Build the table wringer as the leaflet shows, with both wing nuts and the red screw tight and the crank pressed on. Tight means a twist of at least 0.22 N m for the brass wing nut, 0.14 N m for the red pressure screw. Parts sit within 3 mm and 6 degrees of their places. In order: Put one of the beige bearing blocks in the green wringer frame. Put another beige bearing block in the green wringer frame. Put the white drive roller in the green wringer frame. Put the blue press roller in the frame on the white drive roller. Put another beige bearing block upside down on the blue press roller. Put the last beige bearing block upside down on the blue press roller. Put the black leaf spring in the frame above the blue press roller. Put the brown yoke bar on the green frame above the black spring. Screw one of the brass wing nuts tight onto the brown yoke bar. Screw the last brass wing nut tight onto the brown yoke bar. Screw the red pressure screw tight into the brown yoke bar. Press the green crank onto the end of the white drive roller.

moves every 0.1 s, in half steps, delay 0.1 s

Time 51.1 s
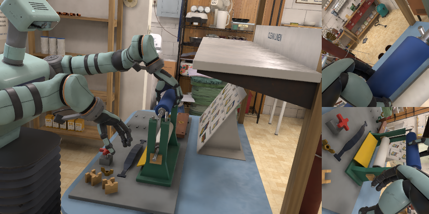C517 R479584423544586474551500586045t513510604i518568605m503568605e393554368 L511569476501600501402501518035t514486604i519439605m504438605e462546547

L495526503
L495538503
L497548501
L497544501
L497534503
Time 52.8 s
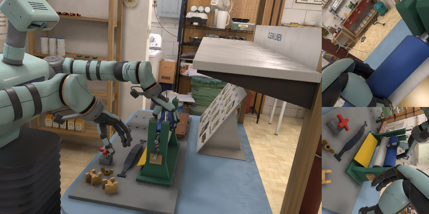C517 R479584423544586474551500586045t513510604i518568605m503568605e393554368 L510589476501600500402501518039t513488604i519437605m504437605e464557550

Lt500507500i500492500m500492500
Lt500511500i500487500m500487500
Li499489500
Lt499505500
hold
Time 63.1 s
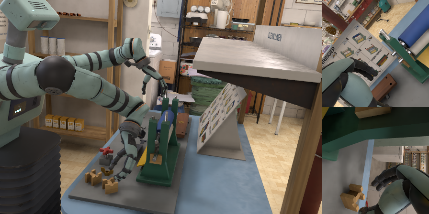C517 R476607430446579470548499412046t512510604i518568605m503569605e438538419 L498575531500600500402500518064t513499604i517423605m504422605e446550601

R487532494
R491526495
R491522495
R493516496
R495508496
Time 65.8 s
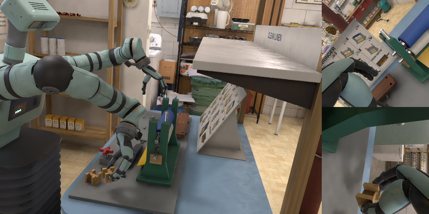C517 R473608429446579470548499412028t512518605i518558605m503559605e437537417 L498575531500600500402500518064t513499604i517423605m504422605e446550601

R497496497514496482500
R495496496518494476500
R494498494521494473500
R494498494524494472500
R493498496524494472500
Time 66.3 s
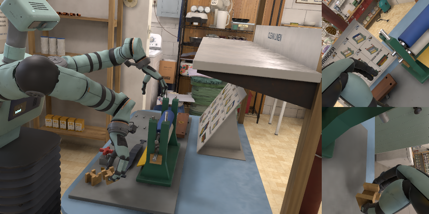C517 R472609428464591481552503415028t512518605i518558605m503559605e432536407 L498575531500600500402500518064t513499604i517423605m504422605e446550601

R492498498523494474500
R492500498523494474500
R493500496524492472500e462526442
R493500496524492472500e458530440
R493500496524494472500
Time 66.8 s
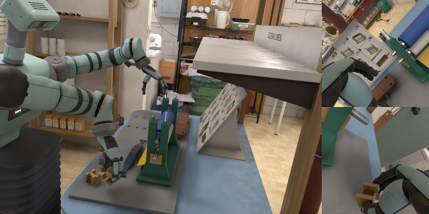C517 R472610428491600501559507420028t512518605i518558605m503559605e422539390 L498575531500600500402500518064t513499604i517423605m504422605e446550601

R493500496526494473500
R493500496524494472500
R493500496524494472500
R495500496524492472500
R495502496523492474500
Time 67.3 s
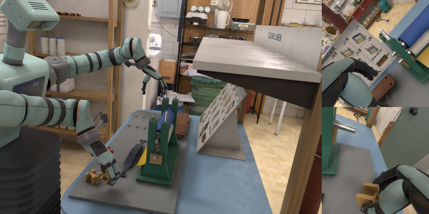C517 R471610428517596524566507425028t512518605i518558605m503559605e409546377 L498575531500600500402500518064t513499604i517423605m504422605e446550601

R495502496524494472500
R495502496524494472500
R496504494524494472500t503520495
R496504494524494472500
R495502496524492472500
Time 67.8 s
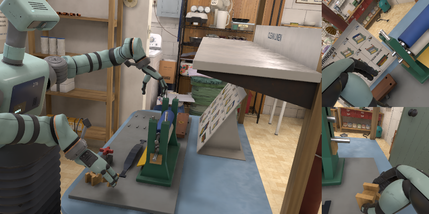C517 R471612427538581545572505431028t512518605i518558605m503559605e396552369 L498575531500600500402500518064t513499604i517423605m504422605e446550601

R494502498523492474500
R494502498520494477500
R496502499514496482500e480528491
R498500499507498490500
hold
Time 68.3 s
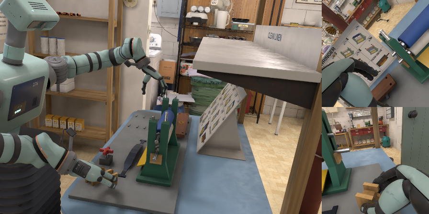C517 R471613427550562560577501436028t513518605i518558605m503559605e386557365 L498575530500600500402500518064t513499604i517423605m504422605e446550601

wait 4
R499496502
hold
hold
hold
R497512501501502498500e503524499
R498524499503502497500e501536498
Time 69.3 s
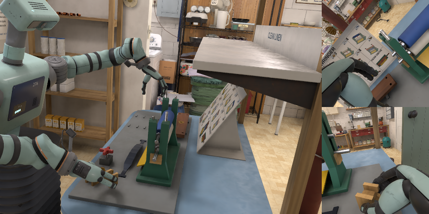C517 R471613427550562561577500436028t513518605i518558605m503559605e386558365 L498575531500600500402500518064t513499604i517423605m504422605e446550601

R498524499e502534501
R498516499t501515496i499489497m500495498e502524501
Rt500505499i500496499m500498499e502514501
Rt500499500i500501500m500501500
Rt500499500m500502500
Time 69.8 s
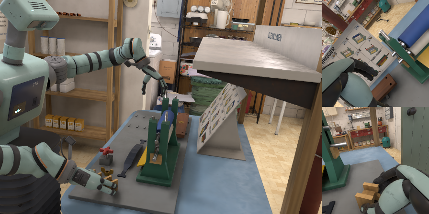C517 R471618427551560561576501435030t513517605i518558605m503559605e386565365 L498575530500600500402500518064t513499604i517423605m504422605e446550601

Rt500499500i500502500m500502500
Rt500498500i500502500m500503500
Rt500495500i500507500m500506500
Rt500492500i500509500m500509500
Rt500495500m500507500
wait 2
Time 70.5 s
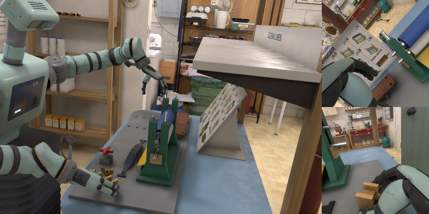C517 R471618427551560561576501435047t513509605i518568606m503569605e386565365 L498575530500600500402500518064t513499604i517423605m504422605e446550601

hold
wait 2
R496480494 L483504474493504502500t500499500m500501500
R489462488e477482495 L467514445486510504500t500498500i500501500m500502500
R487456487e474482496 L458518428484512505500t500495500i500503500
R488454486497500501500e476472496 L454520416479514506500t500498500i500502500m500502500
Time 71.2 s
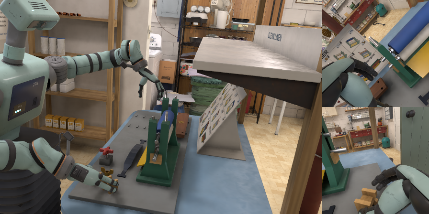C517 R470614425552560561576501435048t513509605i518569605m503570605e383563364 L495577524499600495402500522063t513499604i517423605m504423605e448551600

R485448474489498507500 L453522411477516505500
R483440461483496513500 L455524412479514506500t500499500i500501500m500502500e530540459
R479428449477494518500 L457526411479514508500
R479420443475494519500 L460526409477516507500i500502500m500502500
R481426450477494518500 L466524409477516507500
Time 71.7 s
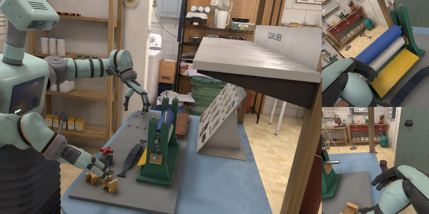C517 R465597414542574553578500437049t513509605i518569605m503570605e372547365 L481584497490596475407499536057t513495604i517425605m504426605e455560589

R483442463481494515500 L475522408479514508500t500499500i500502500m500502500
R489468482 L485522405478514510500t500495500i500503500
L491524403477516512500t500498500i500502500
R500496500499500502500 L498524403478514510500t500494500i500503500m500502500
L502526402480514510500t500499500i501500500m499500500
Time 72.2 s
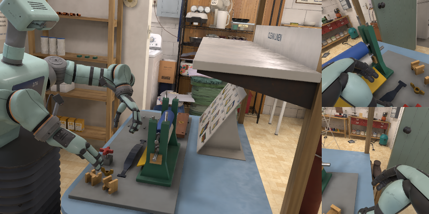C517 R462588407534582545580500440049t513509605i518569605m503570605e364540367 L476591469475588459413499550052t513493604i517429605m504428605e461573572

L502524402479514512500i501500500m500501500
R497498503 L502522404478514510500i500501500m500502500
L505524405478514510500
L508528410480512510500t500499500i500501500m500501500
L503536432486508506500t500499500m500501500
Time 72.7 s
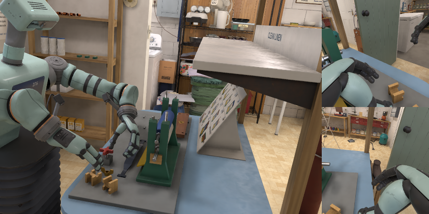C517 R462588407534583545580500440049t513509605i518569605m503570605e364540367 L476598441459575449421499562049t513491604i518430605m504430605e461585550

L499540458491504501500
L499526483
L499508497498500499500
hold
hold
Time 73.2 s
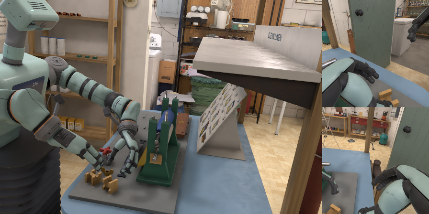C517 R462588407534583545580500440049t513509605i518569605m503570605e364540367 L476605432455572446424501564048t513491604i518430605m504430605e457591541

hold
hold
L499496504
L500496506
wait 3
L493514496500498500500
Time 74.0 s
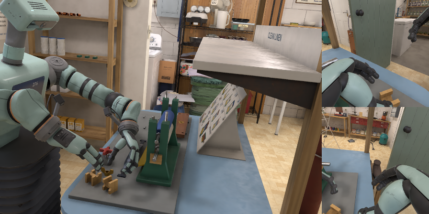C517 R462588407534583545580500440049t513509605i518569605m503570605e364540367 L476605433456572446423501564048t513491604i518430605m504430605e457591541

L489532490
L486534491
L487526496
L490520497
L493516496
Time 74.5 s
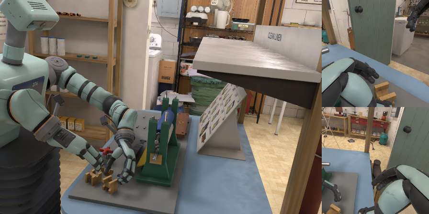C517 R462588407534583545580500440049t513509605i518569605m503570605e364540367 L474613431456572446423501564048t513491604i518430605m504430605e455595540

L494508498
hold
hold
Lt500497500i500503500m500503500
Lt500495500i500505500m500505500
Li500505500m500505500
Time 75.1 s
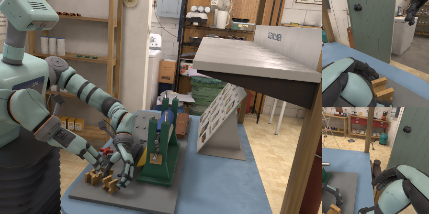C517 R462588407534583545580500440049t513509605i518569605m503570605e364540367 L473615430456572446423501564047t513490604i518431605m504431605e454596539

Lt500496500i500505500m500505500
Lt500496500i500505500m500505500
Lt500496500i500505500m500505500
Lt500496500i500505500m500505500
Lt500496500i500505500m500506500
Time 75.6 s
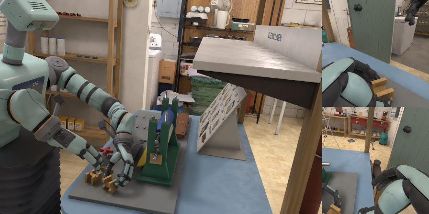C517 R462588407534583545580500440049t513509605i518569605m503570605e364540367 L473615430456572446423501564032t513484604i518439605m504439606e454596539

L499494502t500499500i500501500m500501500
L499480504t500492499i499504499m500502499
L499464504t501484497i499508498m500504498
L499456502t501480495i499511497m500506498
L497458501i500511497m500506498
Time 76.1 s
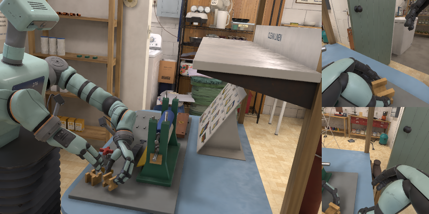C517 R462588407534583545580500440049t513509605i518569605m503570605e364540367 L474612430456572446423501564029t513483605i517441605m504441606e455594539

L497472501t501480494i500513496m500508497
Lt501481495
hold
hold
L500482506502504492500
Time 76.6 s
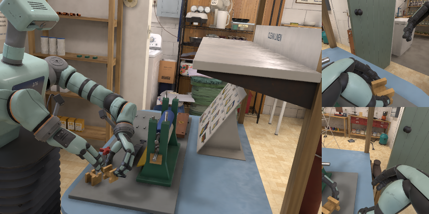C517 R462588407534583545580500440049t513509605i518569605m503570605e364540367 L474606430456572446423501564028t513482605i518442605m503441605e457591539

L501468511507510483500
L503458511512514476500
L505452510515518473500
L505450512515518473500
L503450511515518473500
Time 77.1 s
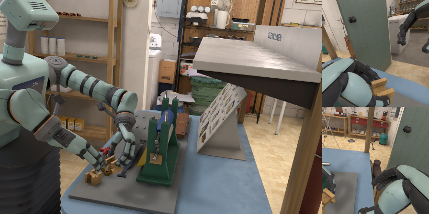C517 R462588407534583545580500440049t513509605i518569605m503570605e364540367 L475599432464582456430507572028t513482605i518442605m503442605e459583538

L503450511516518471500
L505450512516518471500
L505448512515518473500
L503448511515518473500
L503450511515518473500
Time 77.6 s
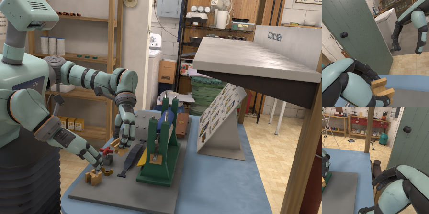C517 R462588407534583545580500440049t513509605i518569605m503570605e364540367 L477587435480594472445512583028t513482605i518442605m503442605e461569536

L503452511515518473500
L500454513516518471500
L500454513516518471500
L502452513515518473500
L502452513515518473500
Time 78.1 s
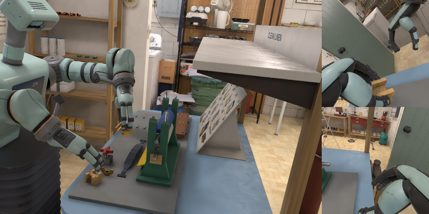C517 R462588407534583545580500440049t513509605i518569605m503570605e364540367 L479575438502599488464512593028t513482605i518442605m503442605e461557533

L502454513513516473500
L505456512513516473500
L508460513514518471500
L512464514512518470500
L519470512509518471500
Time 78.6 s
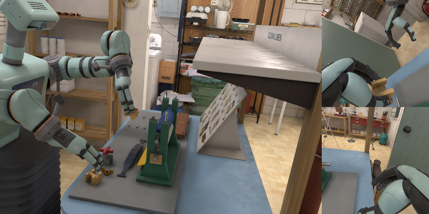C517 R462588407534583545580500440049t513509605i518569605m503570605e364540367 L482562442530595500485505599028t513482605i518442605m503442605e460548532

L526478511507520471500
L532486510504520470500
L538494512500518468500
L542498512499518470500
L542498512498518472500
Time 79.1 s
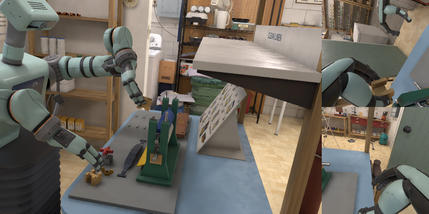C517 R462588407534583545580500440049t513509605i518569605m503570605e364540367 L490557444554584498502501600028t513482605i518442605m503442605e460549535

L537498510500516475500
L527498509500512481500
L513498506499506489500
hold
hold
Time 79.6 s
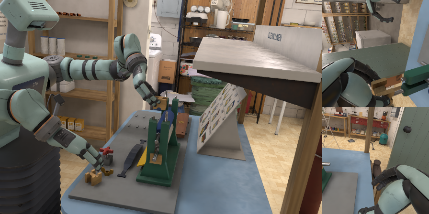C517 R462588407534583545580500440049t513509605i518569605m503570605e364540367 L501557446570570488517500599028t513482605i518442605m503442605e462554538

hold
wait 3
L495496503
hold
hold
hold
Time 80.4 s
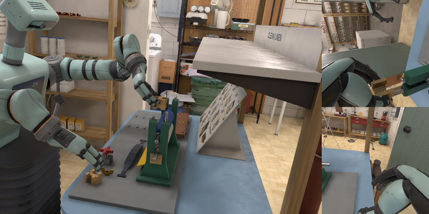C517 R462588407534583545580500440049t513509605i518569605m503570605e364540367 L501557446571570488517500599028t513482605i518442605m503442605e462554538

L502518501502502501500
L505536497
L504538499502502501500
L500532500
L497524501
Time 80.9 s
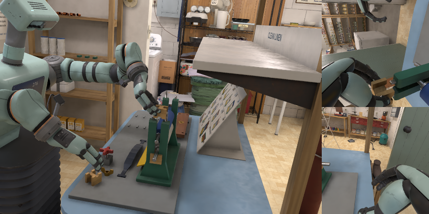C517 R462588407534583545580500440049t513509605i518569605m503570605e364540367 L502565445570571488518498598028t513482605i518442605m503442605e462558538

L497522503t500480494i500512497m501507498
L497522501
L499528502
L500538500
L501544498
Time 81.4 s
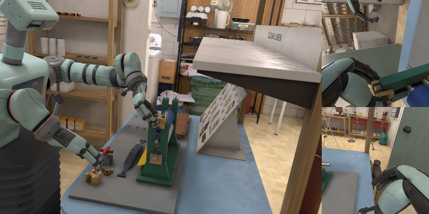C517 R462587407534583545580500440049t513509605i518569605m503570605e364540367 L502573445570570488518498598028t512482604i518442605m504442605e463563539

L501538498
L500526500t501484496i499508498m500504499
L500512500t500494500i500503500m500501500
L500502500t499500500i500499500m500499500
Lt500501500i500498500m500498500
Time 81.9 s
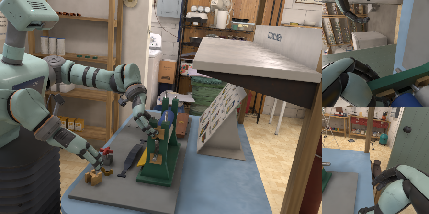C517 R462588407534583545580500440049t513509605i518569605m503570605e364540367 L502580444570570488518498598029t513484604i518443605m504442605e462568540

Lt500501500i500498500m500497500
Lt500502500i500497500m500497500
Lt500505500i500494500m500494500
Lt501505500
hold
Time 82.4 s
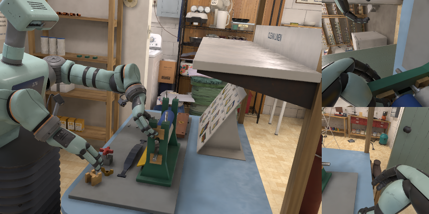C517 R462588407534583545580500440049t513509605i518569605m503570605e364540367 L502580444570570488518498598035t512485604i518439605m504438605e462568540

hold
Lt501504501
Lt502505501
hold
Li499499500m499500500
Lt502506500
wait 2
R499500516492500506500 L489482507t502507501
R499506529481498513500 L476464509
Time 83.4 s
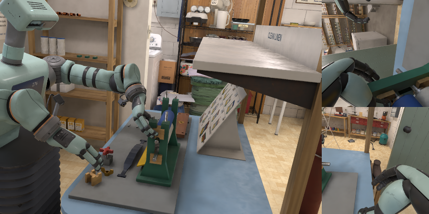C517 R462588407533583544580500440049t513509605i518569605m503570605e364540367 L501580444570571489518498598040t512487604i517434605m503434605e462568540

R498508537474498517500 L468454509t501503500
R497510541471498518500m500499500 L462450507t499496500
R497512541470498520500 L464450507
R497512541470498522500t500501500 L469456511499498502500t499496500
R499512542470500522500 L481474534500492506500
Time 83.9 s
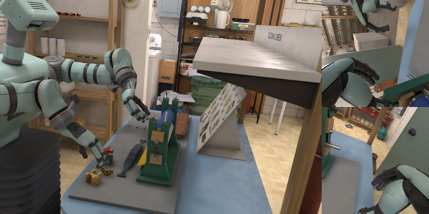C517 R462592417517596522581500441048t513509605i518569605m503569605e382546366 L493568446570570488518498598042t513489605i517434605m503434605e463561541

R499514542469500519500i500499500 L490492562499488510500
R499514544469498519500 L496500585500482515500
R496512545468498521500 L498502598501478517500t500499500
R497512543468498521500 L496500604501478517500
R497512541469498519500 L495502606500478519500
